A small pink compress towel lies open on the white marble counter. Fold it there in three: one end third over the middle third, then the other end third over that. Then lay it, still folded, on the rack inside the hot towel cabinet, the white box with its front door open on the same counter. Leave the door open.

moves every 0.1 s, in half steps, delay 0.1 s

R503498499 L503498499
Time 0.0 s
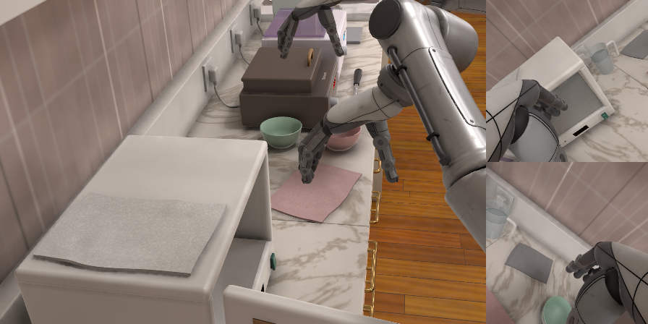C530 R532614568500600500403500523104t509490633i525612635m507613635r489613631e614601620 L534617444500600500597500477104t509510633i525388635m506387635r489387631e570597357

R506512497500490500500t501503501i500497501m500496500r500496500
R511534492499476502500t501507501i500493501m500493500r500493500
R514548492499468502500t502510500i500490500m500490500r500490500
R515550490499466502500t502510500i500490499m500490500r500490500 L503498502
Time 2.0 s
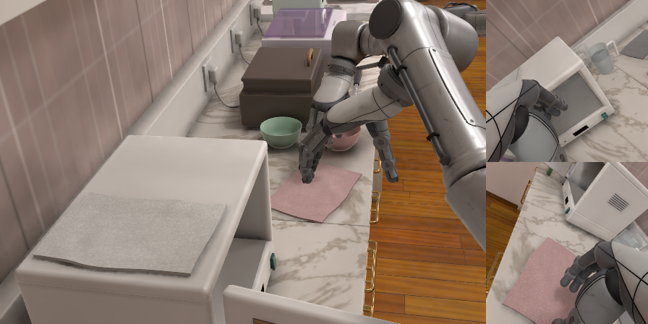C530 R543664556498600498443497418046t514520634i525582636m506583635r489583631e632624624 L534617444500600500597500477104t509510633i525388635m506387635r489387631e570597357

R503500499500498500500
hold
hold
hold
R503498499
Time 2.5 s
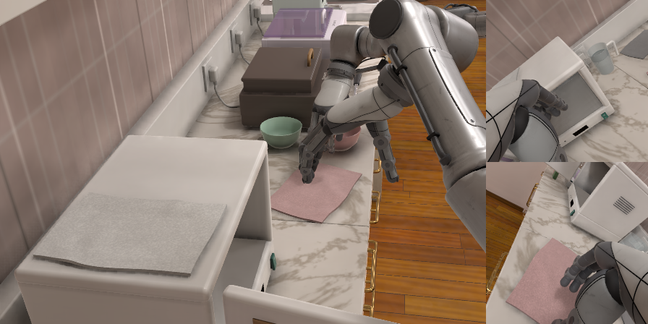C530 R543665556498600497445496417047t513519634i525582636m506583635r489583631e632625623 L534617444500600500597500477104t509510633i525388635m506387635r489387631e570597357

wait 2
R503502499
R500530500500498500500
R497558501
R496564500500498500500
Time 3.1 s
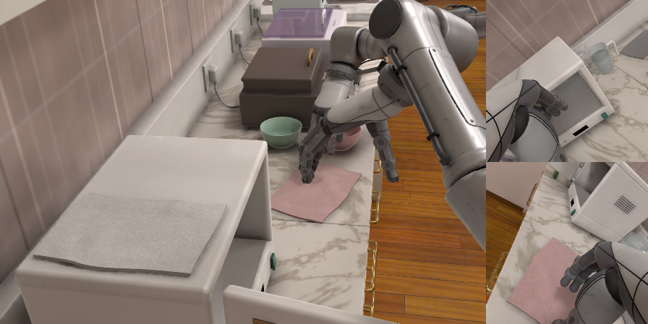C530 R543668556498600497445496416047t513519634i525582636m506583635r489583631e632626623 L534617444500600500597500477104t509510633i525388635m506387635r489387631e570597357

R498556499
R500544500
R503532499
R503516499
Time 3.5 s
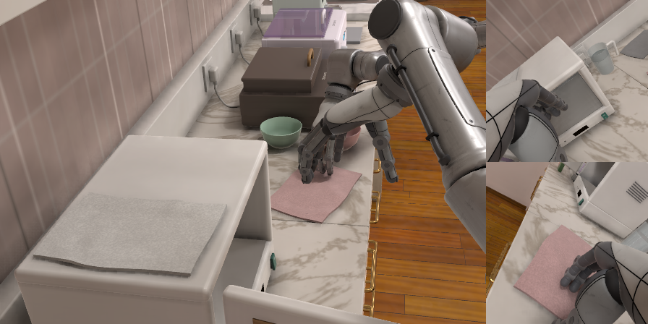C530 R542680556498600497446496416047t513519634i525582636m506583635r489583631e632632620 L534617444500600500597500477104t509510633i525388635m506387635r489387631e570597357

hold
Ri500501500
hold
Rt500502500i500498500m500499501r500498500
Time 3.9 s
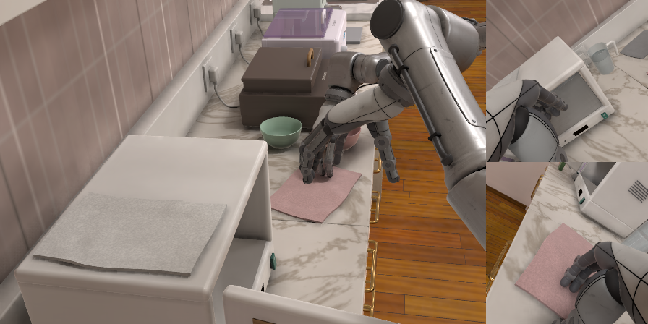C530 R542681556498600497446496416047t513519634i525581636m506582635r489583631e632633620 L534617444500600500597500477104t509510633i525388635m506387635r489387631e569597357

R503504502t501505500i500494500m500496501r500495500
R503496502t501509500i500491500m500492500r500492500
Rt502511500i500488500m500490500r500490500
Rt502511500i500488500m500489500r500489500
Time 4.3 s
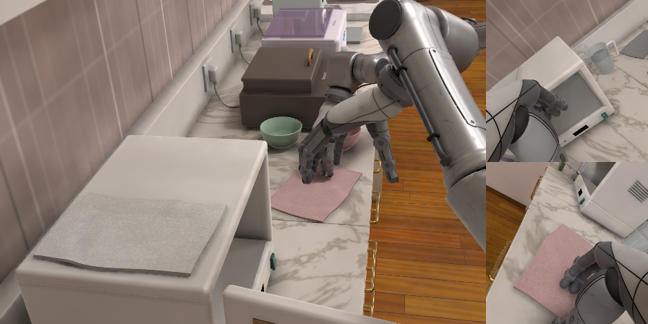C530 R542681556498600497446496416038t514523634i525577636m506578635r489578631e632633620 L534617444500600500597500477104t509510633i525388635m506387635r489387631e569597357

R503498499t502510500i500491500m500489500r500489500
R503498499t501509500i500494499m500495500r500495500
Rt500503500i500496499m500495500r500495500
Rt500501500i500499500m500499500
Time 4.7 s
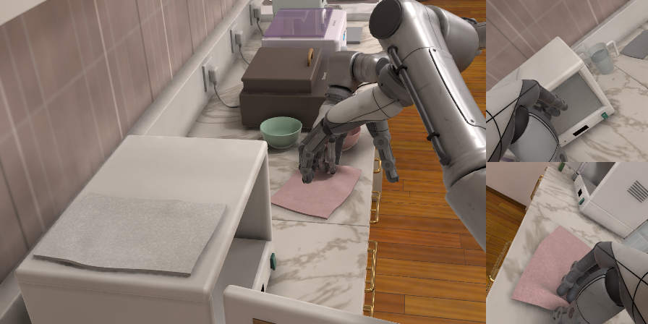C530 R542681556498600497446496416013t516536634i525565636m506566635r489566632e632633620 L534617444500600500597500477104t509510633i525388635m506387635r489387631e570597357

Rt501510496i499493498m500496498r500493500
Rt502522491i498487495m500493497
Rt502523490i498486494m500493497
Rt501518493i498489496
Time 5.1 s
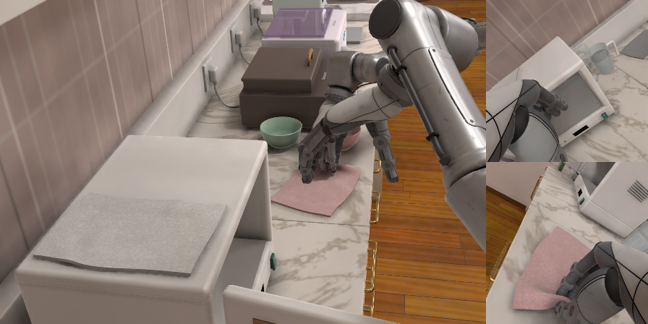C530 R542681556498600497446496416002t517543632i524560634m507561634r489559632e632633620 L534617444500600500597500477104t509510633i525388635m506387635r489387631e569597357

Rt501516494m499497499r500499500
Rt501515494
Rt501512496i499491497m500498500r500498500
R498482495505500498500t500509497i500492498
R494460485510500494500t500507498i500494498m500499500
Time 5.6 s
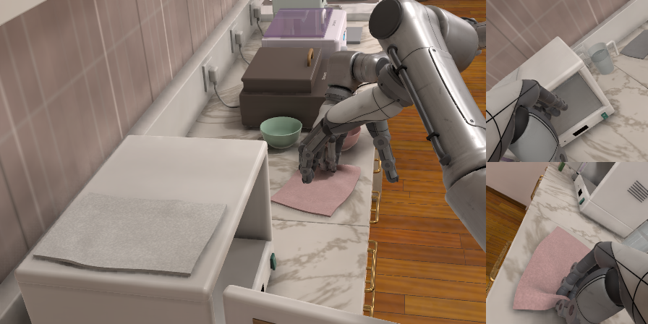C530 R542681556498600497446497416000t518543633i524560635m506560634r489557632e632632620 L534617444500600500597500477104t509510633i525388635m506387635r489387631e570597357

R487450474514500492500t500505498i499494498r500499500
R482454463514500492500t500503499i499496499
R479470456t500501500i500497500m500501501
R476488452t500500501i500498500
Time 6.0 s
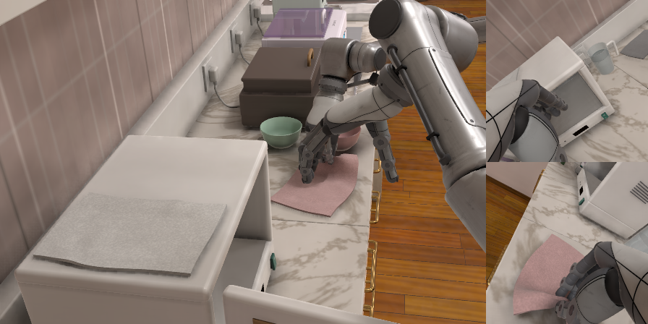C530 R539671550504600506446507416002t517542633i525560635m506559634r489556632e623628618 L534617444500600500597500477104t509510633i525388635m506387635r489387631e569597357

R478504458497500501500
R483516465494500503500r500499500
R490524476492500507500t500501500m500499500r500498500
R497530489491500509500
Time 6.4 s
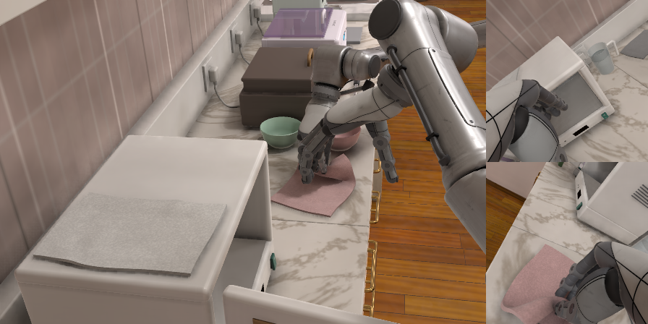C530 R534673541503600504446505416003t517541634i525559636m506561635r489555632e615630612 L534617444500600500597500477104t509510633i525388635m506387635r489387631e569597357

R501522498
hold
hold
hold
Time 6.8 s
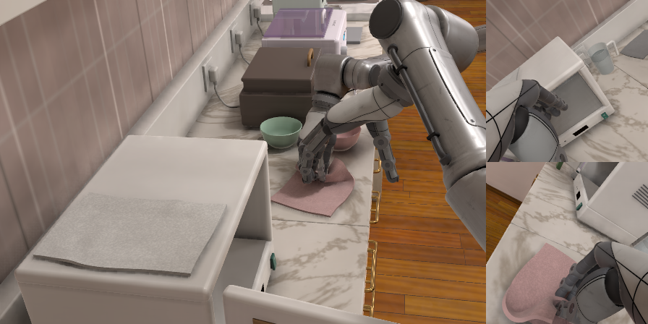C530 R533677540500600500446500416003t517541634i525559636m506560635r489554632e617634611 L534617444500600500597500477104t509510633i525388635m506387635r489387631e570597357

hold
Rt500500499
hold
hold
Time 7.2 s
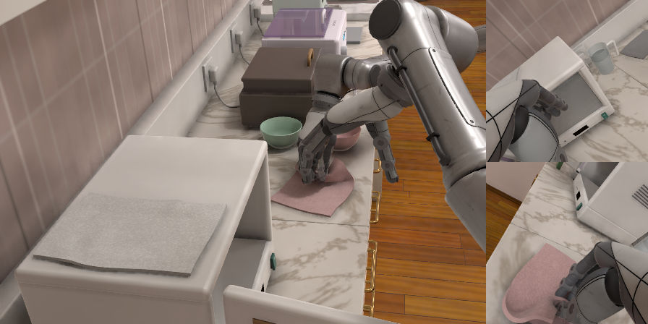C530 R533677540500600501446500416003t517540634i525559636m506560635r489554632e617634611 L534617444500600500597500477104t509510633i525388635m506387635r489387631e570597357

Rt500501500
hold
R498492492507500495500
R491482483518500487500
R486476476526500482500
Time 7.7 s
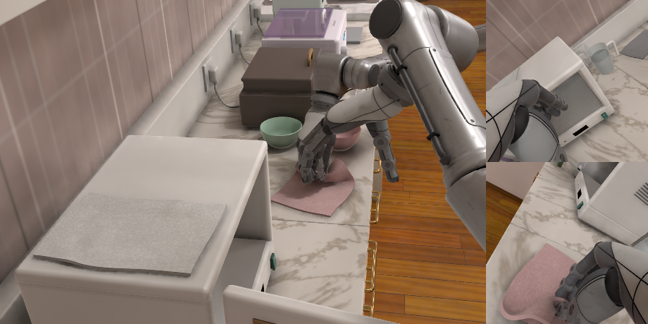C530 R533676539503600504446505416003t517540634i525559635m506560635r489554632e616634611 L534617444500600500597500477104t509510633i525388635m506387635r489387631e570597357

R485480473529500482500
R484488471530498483500
R484498471530498483500
R486504472530500483500
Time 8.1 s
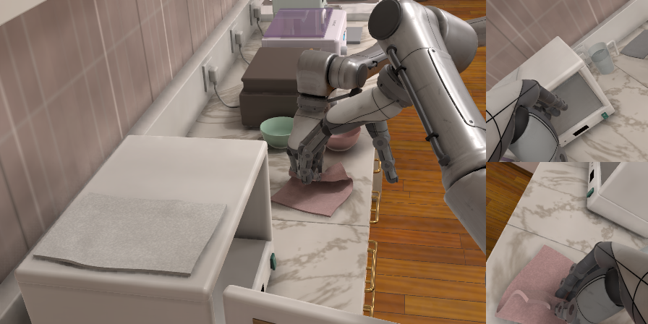C530 R529673535516595525449530419003t517540634i525559635m506560635r489554632e600626602 L534617444500600500597500477104t509510633i525388635m506387635r489387631e569597357

R485506473530500483500
R488504480521500487500
R496500491509500496500
hold
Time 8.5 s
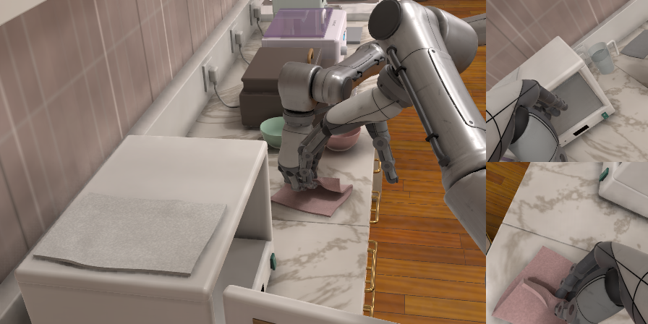C530 R527674530527587542454550427003t517540634i525559635m506560635r489554632e588621588 L534617443500600500597500477104t509510633i525388635m506387635r489387631e569597357

hold
R503498502
hold
hold
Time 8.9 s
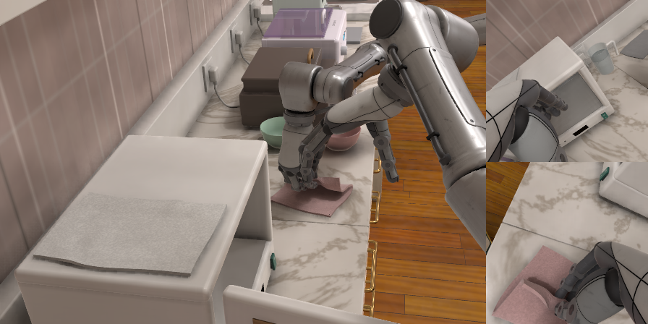C530 R527674530527587542453550427003t517540634i525559635m506560635r489554632e588621588 L534617444500600500597500477104t509510633i525388635m506387635r489387631e570597357

hold
hold
hold
hold
R509496512487500507500
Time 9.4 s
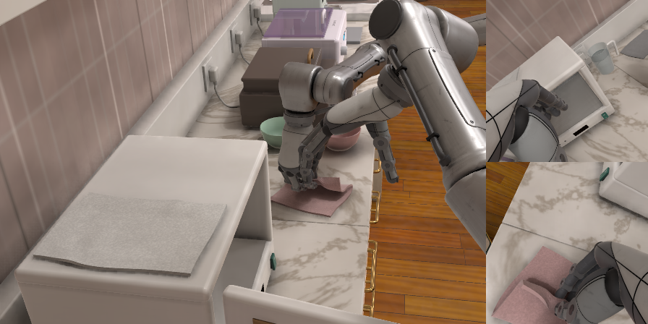C530 R527674530527587542453550427003t517540634i525559635m506560635r489554632e588621588 L534617444500600500597500478104t509510633i525388635m506387635r489387631e570597357

R515494522476500514500
R518494529471500518500
R521498528470500520500
R520504525469500519500
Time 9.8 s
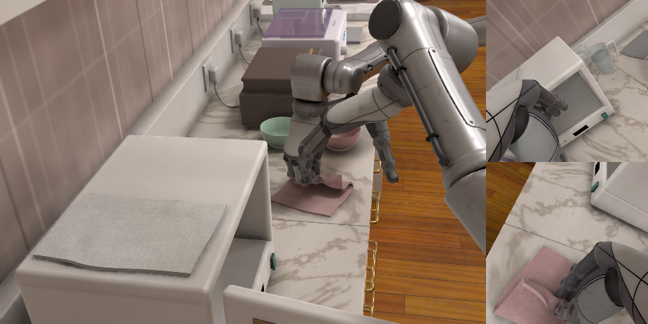C530 R529674534517595527449532420003t517540634i525559635m506560635r489554632e596625597 L534617444500600500597500477104t509510633i525388635m506387635r489387631e570597357

R516512525470500517500
R516518525470500517500
R515520522472500517500
R510512515483500511500
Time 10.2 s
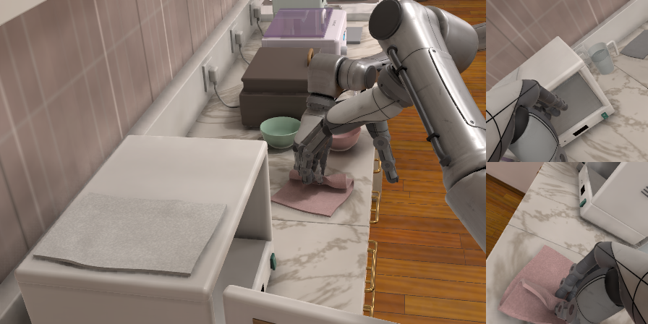C530 R532677538503600505447506416003t517540634i525559635m506560635r489554632e611632608 L534617444500600500597500477104t509510633i525388635m506387635r489387631e570597357

hold
hold
hold
hold
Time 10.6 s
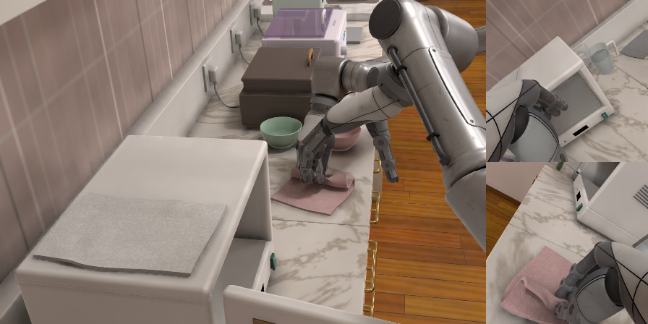C530 R532678539500600500446500416003t517540634i525559635m506560635r489554632e616635610 L534617444500600500597500477104t509510633i525388635m506387635r489387631e570597357

R503498502
R505496503
R508490507
R509492509
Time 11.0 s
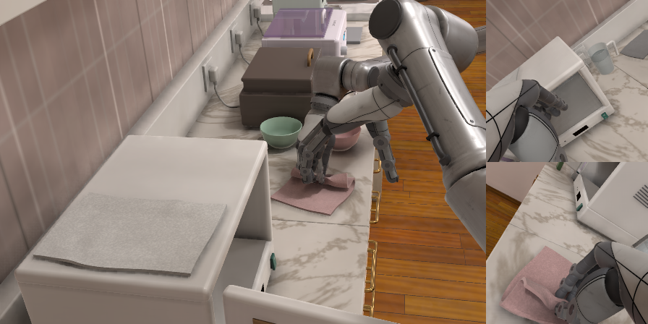C530 R533678539500600500446500416003t517540634i525559635m506560635r489554632e616635610 L534617444500600500597500477104t509510633i525388635m506387635r489387631e570597357

R509502509
R507508508
hold
hold
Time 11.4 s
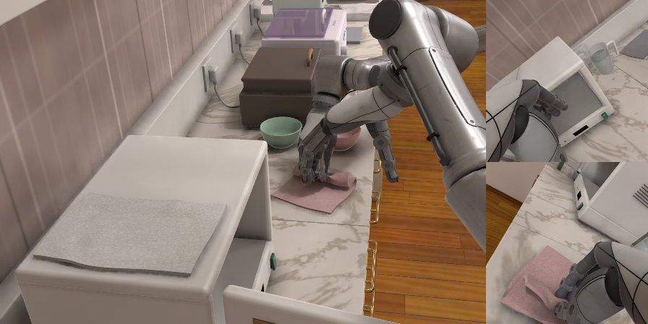C530 R534678541500600500446500416003t517540634i525559635m506560635r489554632e618635612 L534617444500600500597500477104t509510633i525388635m506387635r489387631e570597357

hold
R501482498506500497500
R501466498513500493500
R503468502514502492500
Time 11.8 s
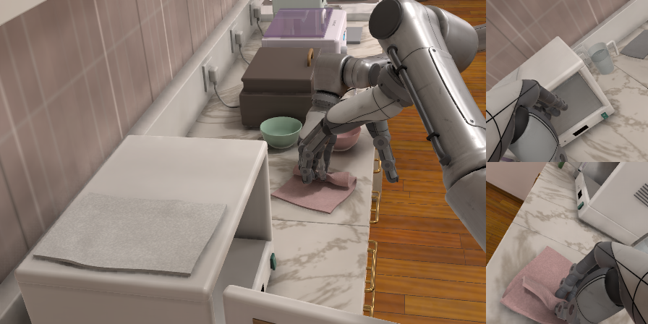C530 R534676541502600503446503416003t517540634i525559635m506560635r489554632e617634612 L534617444500600500597500477104t509510633i525388635m506387635r489387631e570597357

R509482509508500493500
R511496513501500498500
R511510513494500503500
R509522509489500508500
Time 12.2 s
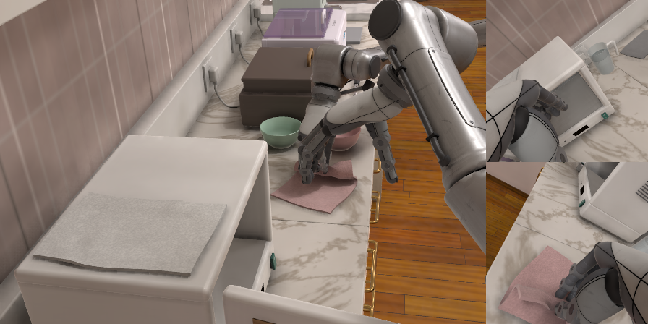C530 R535673543504600507446509416003t517540634i525559635m506560635r489554632e615629612 L534617444500600500597500477104t509510633i525388635m506387635r489387631e570597357

R506526506488500509500
R503518504492500507500
R502506501
hold
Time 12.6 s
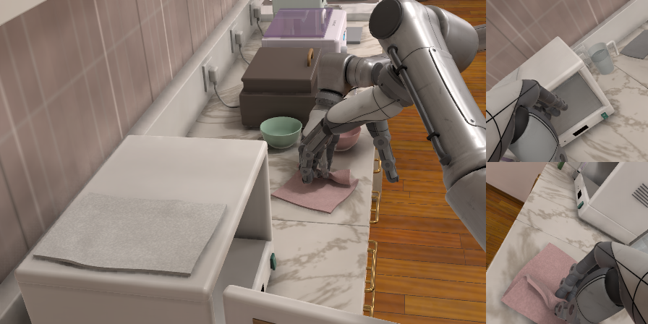C530 R535678544500600500446500416003t517540634i525559635m506560635r489554632e620634614 L534617444500600500597500477104t509510633i525388635m506387635r489387631e570597357

hold
hold
R500498496t500498500i500502500m501503500r500503500
R498498492t498490501i501511501m501511501r500512501
R496498491t497482500i500517500m500517500r500524501
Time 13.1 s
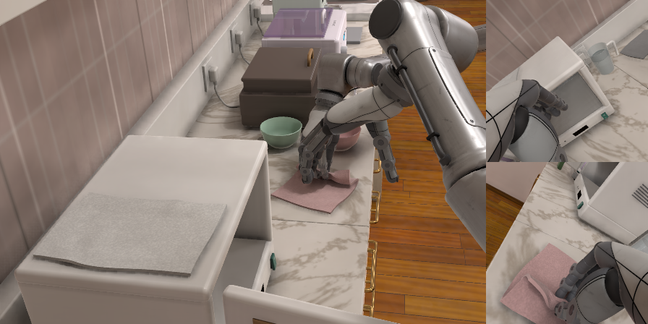C530 R535678543500600500446500416006t517539634i525560635m507561635r489556632e620634613 L534617444500600500597500477104t509510633i525388635m506387635r489387631e570597357

R496498491t497482500i500518500r500526500
R497498494i499514500m500512500r500516499
R498496495i500507500r500507499
R500486496
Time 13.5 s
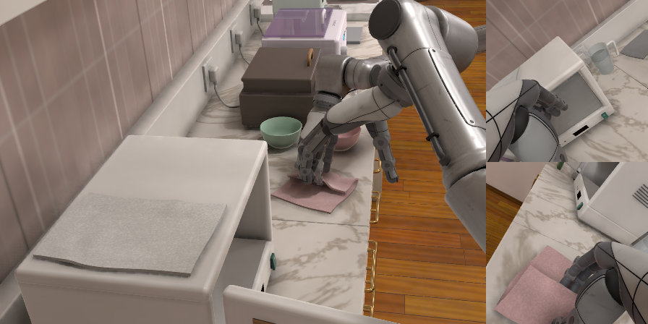C530 R534678541500600500446500416044t514520634i525581636m507580635r489582632e619634612 L534617444500600500597500477104t509510633i525388635m506387635r489387631e570597357

R500476496
R498466495
R496462491
R490458481504500505500
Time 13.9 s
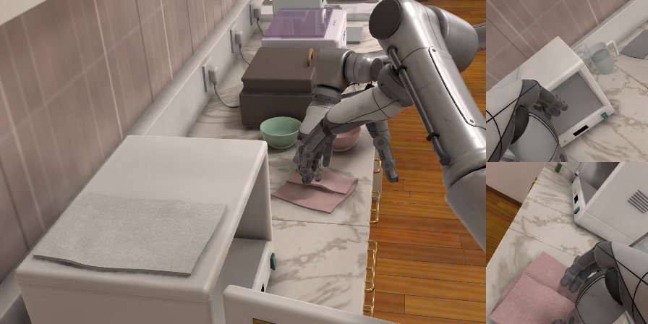C530 R533672540499600500446500416047t513519634i525582636m507582636r489583632e617633612 L534617444500600500597500477104t509510633i525388635m506387635r489387631e570597357

R486460472509502512500
R484466463514504519500
R485474462515504522500
R491484475510502515500
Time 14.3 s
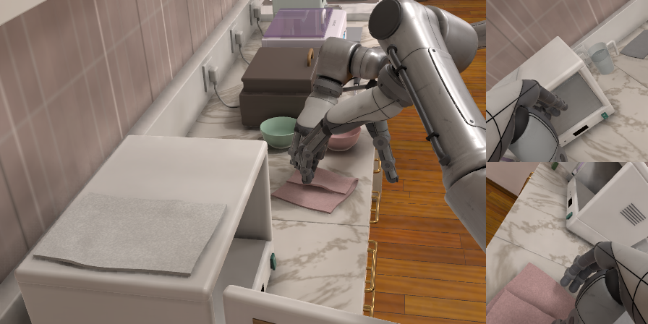C530 R529665534490599508444501417047t513519634i525582636m507582636r489583632e612630610 L534617444500600500597500477104t509510633i525388635m506387635r489387631e570597357

R499494490503500506500
R502498501
hold
hold
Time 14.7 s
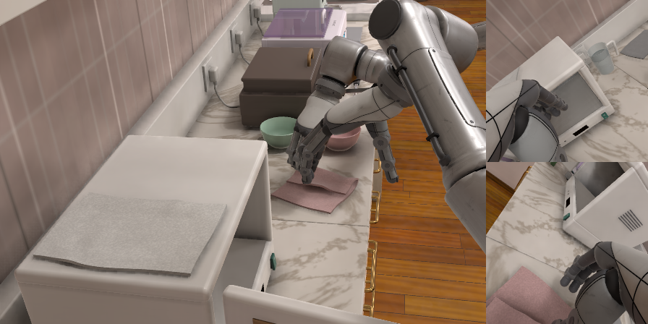C530 R528663532485598511444501417047t513519634i525582636m507582636r489583632e610631608 L534617444500600500597500477104t509510633i525388635m506387635r489387631e570597357

hold
R492524482505498507500
R482548467508498514500
R483554465510498515500
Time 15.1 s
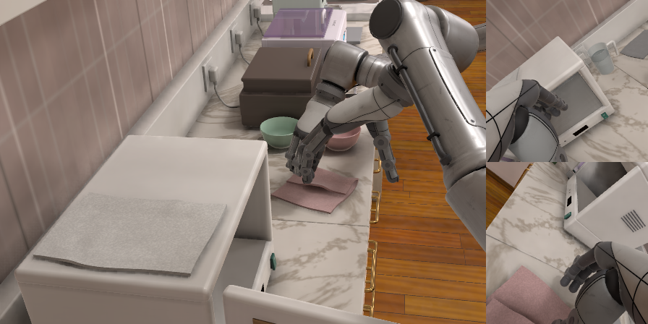C530 R526667530482597513445501417047t513519634i525582636m507582636r489583632e609633606 L534617444500600500597500478104t509510633i525388635m506387635r489387631e570597357

R488548473509498512500
R494540485
R500532496500500504500
R503530499
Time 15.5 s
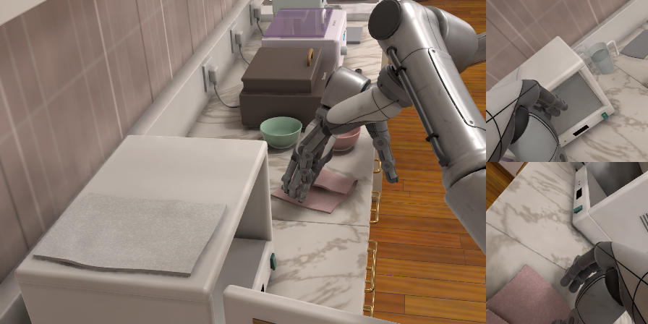C530 R523677525475595518445502416047t513519634i525582636m507582636r489583632e608640600 L534617444500600500597500477104t509510633i525388635m506387635r489387631e570597357

R503528499
R502516501
Ri500501500
hold
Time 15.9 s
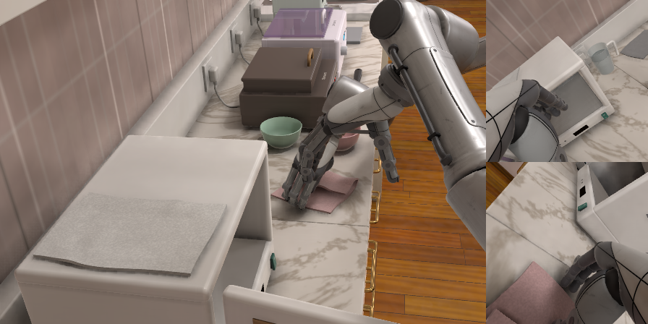C530 R523681525474595517445500416046t513519634i525581635m507582636r489583632e610643599 L534617444500600500597500477104t509510633i525388635m506387635r489387631e570597357

Ri500502500
Rt500503500i500499501m500498500r500498500
Rt501506500i500496501m500494500r500494500
R501506503t502509500i500492500m500491500r500491500
Rt502511500i500489500m500490500r500490500
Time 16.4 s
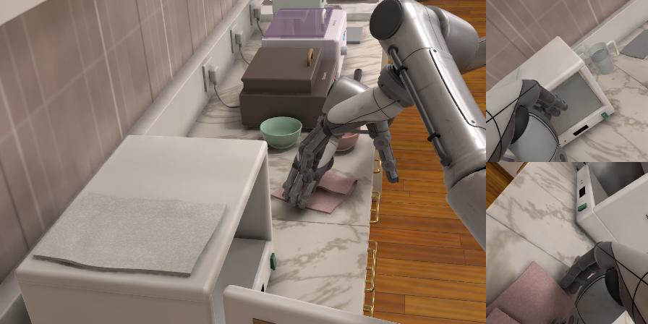C530 R523681524474595517445500416040t514523634i524580636m507578636r489579632e610644599 L534617444500600500597500477104t509510633i525388635m506387635r489387631e570597357

Rt502511500i500487500m500490500r500490500
Rt502511500i500486499m500489500r500490500
Rt501504500i500489499m500494500r500494500
Rt501505500i500489499m500496500r500495500
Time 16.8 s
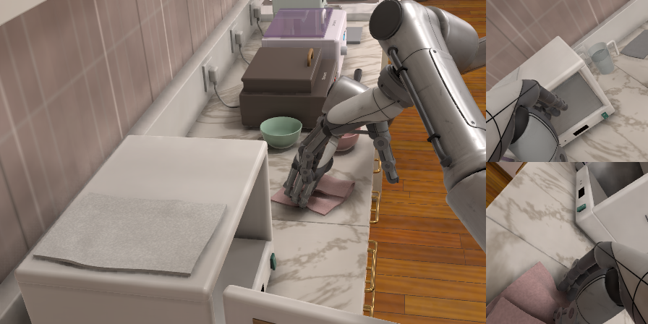C530 R523680524474595516445499416018t516535635i525572637m507565636r489566632e610644599 L534617443500600500597500477104t509510633i525388635m506387635r489387631e570597357

Rt501506498i500493498m500498499r500496500
Rt502518494i499486495m499494497r500494500
Rt503527489i498481493m499491496r500494500
Rt502519492i499487495
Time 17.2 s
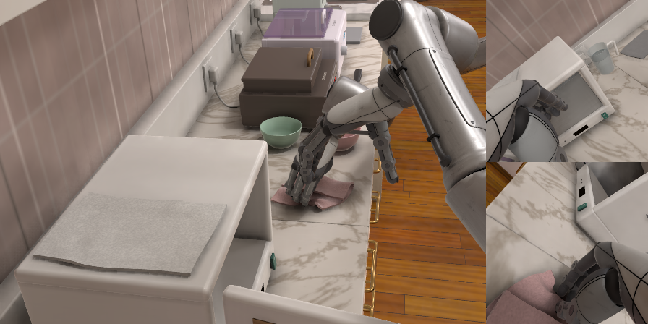C530 R523681524474595517445500416000t518545632i524563634m506559634r489560632e610644599 L534617444500600500597500477104t509510633i525388635m506387635r489387631e569597357

Rt501515494i499489497m500496499
Rt501513495i499490497
Rt500510496i499492497
Rt500508497i499493498m500497499r500499500
Rt500505499i499495499m500498500
Rt499502499i499496499m500499500
Rt499501500i500497499
Rt499500500i500498499m500499500r500499499
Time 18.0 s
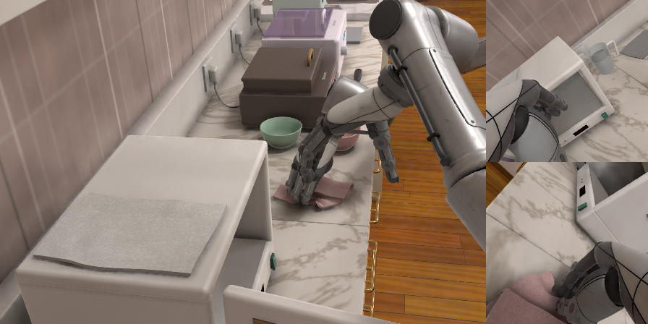C530 R523681524474595517445500416000t518545632i524562635m506558634r489557632e610644599 L534617444500600500597500477104t509510633i525388635m506387635r489387631e570597357

Rt499499501i500499500
R504502505t499497501m500500501
R509480512497498501500
R513458521493498505500
R522452535486496508500
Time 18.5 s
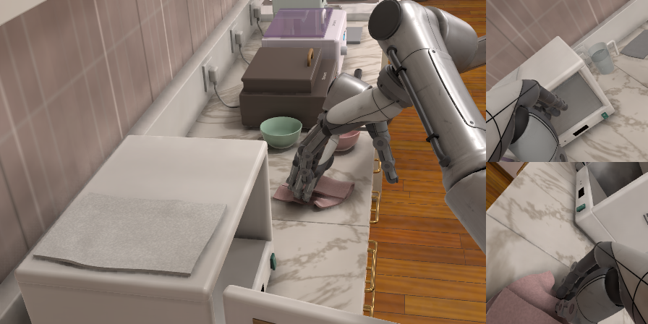C530 R524678526473595516446498416001t517542633i524561635m506558635r489556631e610643600 L534617444500600500597500477104t509510633i525388635m506387635r489387631e570597357

R529460546483496509500t500499501
R532478554483498509500i500501501
R533494555486498508500t500498501m500504500r500507500
R533504552489496508500t500498500
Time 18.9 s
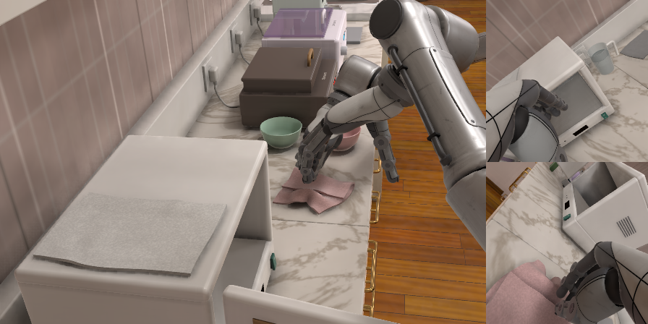C530 R529671535466594504448485416003t517541634i524562636m506558635r489556631e621640611 L534617444500600500597500477104t509510633i525388635m506387635r489387631e570597357

R526508544
R508510514506500497500
R493510484517500489500
R486516476522500485500
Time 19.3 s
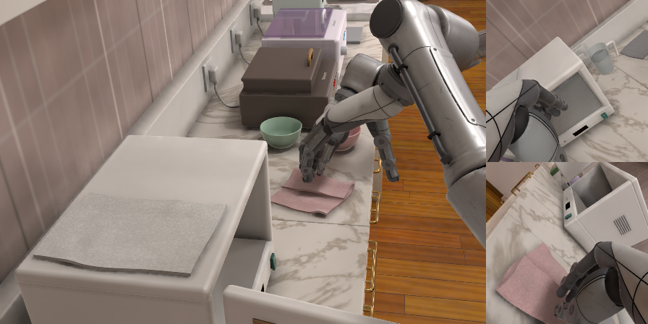C530 R533673541466594504450485415007t517539634i524562636m506562635r489562631e630638616 L534617444500600500597500477104t509510633i525388635m506387635r489387631e570597357

R490522481522500485500
R499514490514500492500
R503502499505500498500
hold
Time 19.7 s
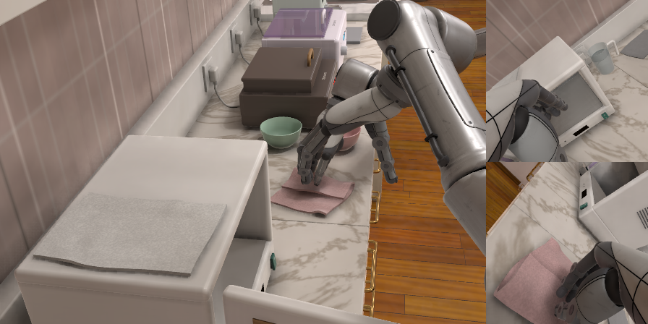C530 R531677538474595516449500414007t517539634i524562636m506562635r489563631e620637612 L534617444500600500597500477104t509510633i525388635m506387635r489387631e569597357

hold
R494482490495500493500t500499500i500501500m500501500r500501500
R485468478491502483500t499495500i500505500m500505500r500505500
R477472467490502481500t499492500i500508500m500508500r500508500
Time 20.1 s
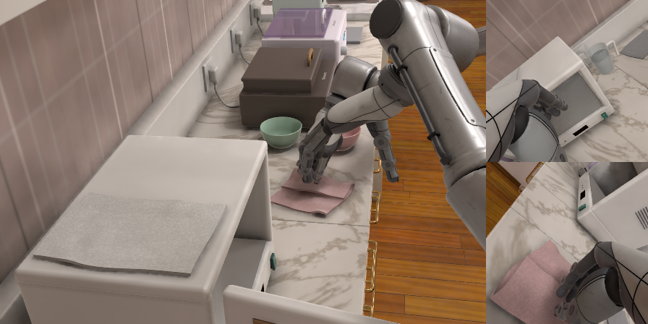C530 R530675537477596514449500414008t517539634i524563636m506563635r489563631e619636611 L534617444500600500597500478104t509510633i525388635m506387635r489387631e570597357

R475486459490500481500t498490500i500510500m500510500r500510500
R472494455491500483500t498489500i500511500m500511500r500511500
R471500454491500483500t498489500i500511500m500511500r500511500
R475508459493500484500t498490500i500510500m500510500r500510500
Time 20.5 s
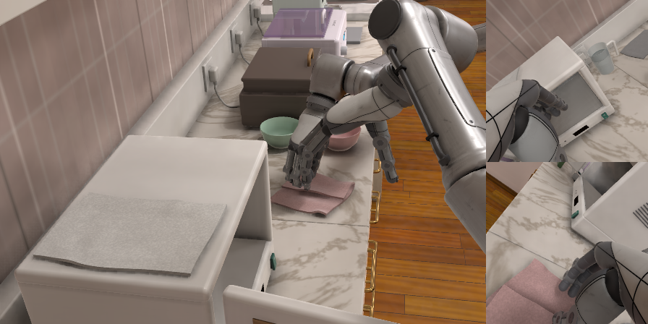C530 R525673528491599507448501414033t515526634i524575636m506576635r489576631e608632605 L534617444500600500597500477104t509510633i525388635m506387635r489387631e569597357

R480514466493500487500
R488522477496502491500
R495530488497502494500
R499532497
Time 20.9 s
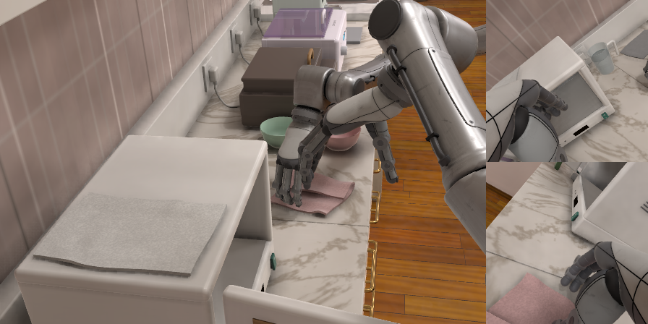C530 R521677521501600503448503415049t513518634i524583636m506583635r489584631e600633597 L534617444500600500597500477104t509510633i525388635m506387635r489387631e570597357

R502528501
R503516502
hold
hold
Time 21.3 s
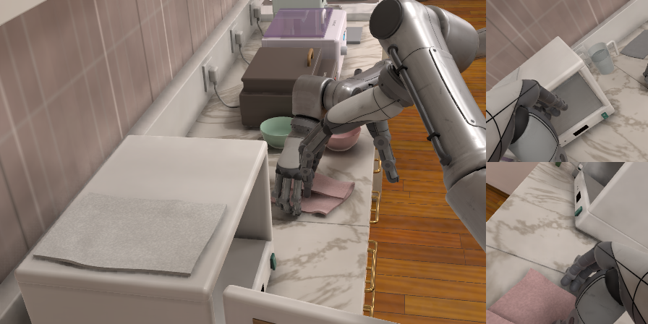C530 R520681521501600502448503415049t513518634i524583636m506584635r489584631e600636596 L534617444500600500597500477104t509510633i525388635m506387635r489387631e570597357

hold
Rt501506500i500496500m500496500r500497500
Rt502509500i500493500m500493500r500494500
Rt502512500i500489500m500490500r500491500
R502502501t502513500i500488500m500490500r500490500
